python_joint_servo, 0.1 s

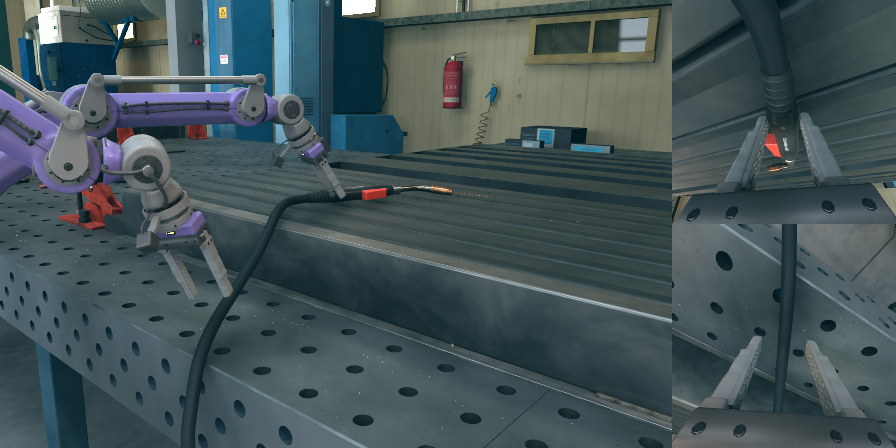R joints -21 18 124 8 64 -52, 501 61 97, 30 28 -91, -91 36 -19, 56. L joints 28 55 86 4 53 -4, 731 557 174, 50 24 -83, -42 91 1, 40. Torso joints 330. Camera 667 -859 420, 4 97 -23, 100 -4 1
right.servo_j([-0.373, 0.322, 2.157, 0.140, 1.113, -0.900])
right.gripper.move(0.056)
left.servo_j([0.483, 0.962, 1.493, 0.064, 0.918, -0.065])
left.gripper.move(0.040)
torso.move(0.330)

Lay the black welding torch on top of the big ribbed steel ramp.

right.servo_j([-0.388, 0.393, 2.220, 0.124, 1.113, -0.880])
left.servo_j([0.489, 0.974, 1.517, 0.087, 0.920, -0.105])
left.gripper.move(0.000)
